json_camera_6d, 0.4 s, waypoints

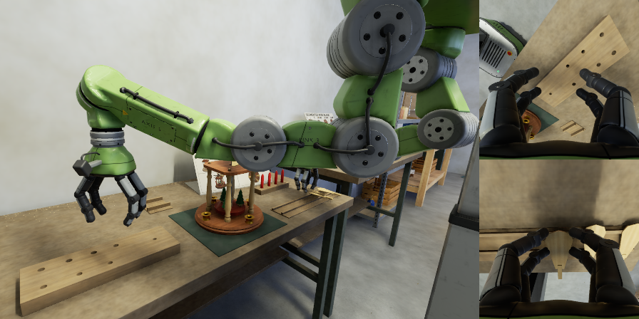R 294 125 1073, -5 98 21, 75 -10 66, 30, tips 19 -23 146, 18 23 146, -18 24 146, -18 -24 147. L -267 116 511, -4 97 22, -100 -6 8, 63, tips 19 39 146, 18 -39 147, -18 -39 147, -18 38 146. Base. Camera 1160, 5 -97 -22
{"right": {"position": [0.294, 0.125, 1.073], "rotation": [-0.661, -0.193, 0.725, 0.749, -0.100, 0.655], "gripper": 0.030, "thumb": [0.019, -0.023, 0.146], "index": [0.018, 0.023, 0.146], "middle": [-0.018, 0.024, 0.146], "ring": [-0.018, -0.024, 0.147]}, "left": {"position": [-0.267, 0.116, 0.511], "rotation": [-0.087, 0.221, -0.971, -0.995, -0.061, 0.076], "gripper": 0.063, "thumb": [0.019, 0.039, 0.146], "index": [0.018, -0.039, 0.147], "middle": [-0.018, -0.039, 0.147], "ring": [-0.018, 0.038, 0.146]}, "base": [0.000, 0.000, 0.000]}

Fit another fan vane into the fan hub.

{"right": {"position": [0.169, 0.054, 1.029], "rotation": [-0.506, -0.216, 0.835, 0.833, 0.129, 0.538], "gripper": 0.015, "thumb": [0.019, -0.018, 0.145], "index": [0.018, 0.015, 0.144], "middle": [-0.018, 0.015, 0.144], "ring": [-0.018, -0.013, 0.144]}, "left": {"position": [-0.267, 0.116, 0.511], "rotation": [-0.087, 0.220, -0.971, -0.995, -0.061, 0.076], "gripper": 0.062, "thumb": [0.019, 0.039, 0.146], "index": [0.018, -0.039, 0.147], "middle": [-0.018, -0.039, 0.147], "ring": [-0.018, 0.039, 0.146]}, "base": [0.000, 0.000, 0.000]}
